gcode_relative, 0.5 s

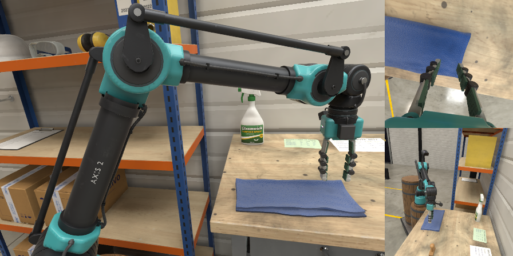R 885 -220 985, 0 0 -100, 73 -68 0, 44. Camera 281 -532 1333, 46 84 -30, 86 -50 -9

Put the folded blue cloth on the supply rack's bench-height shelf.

G91 G1 X16.4 Y-10.8 Z-47.4 A-0.2 B-0.1 C0.0 S38.6
